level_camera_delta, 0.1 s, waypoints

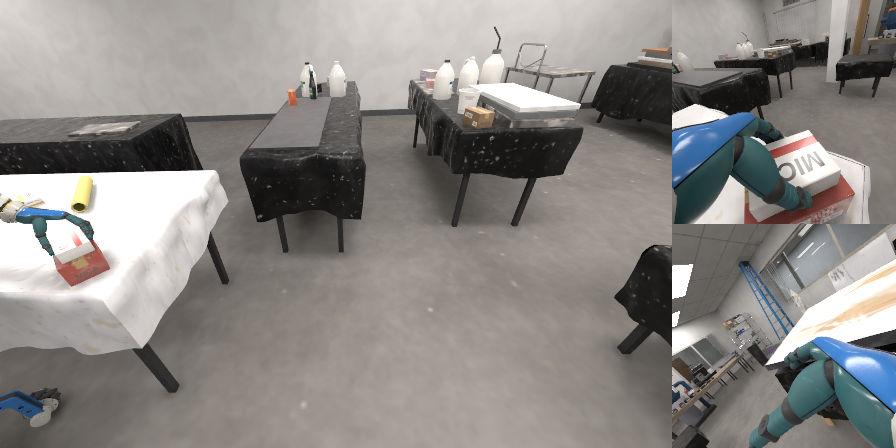R -790 187 127, 97 21 8, 8 0 -100, 96, tips 15 -12 123, 21 106 124, 4 106 125. L -812 494 645, 41 84 -36, -66 0 -75, 75, tips 15 -2 125, 21 -92 126, 4 -92 125. Base. Camera 1349, -3 58 81, 100 4 0

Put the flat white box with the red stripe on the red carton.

R500500500500500500500 L500501499500499499507t500505500i500496500m500496500
